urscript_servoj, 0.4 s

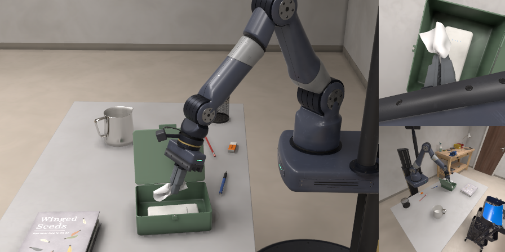R joints -37 40 90 1 27 -3, 485 327 103, 31 24 -92, 64 -77 1, 2. Torso joints 455. Camera 368 1576 887, 5 -90 -43, -100 -6 -1
servoj([-0.6517, 0.6981, 1.5747, 0.0179, 0.4663, -0.0574])
rq_move(249)
set_torso([0.455])

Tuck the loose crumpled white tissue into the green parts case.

servoj([-0.6550, 0.8145, 1.5919, 0.0087, 0.3343, -0.0387])
rq_move(243)
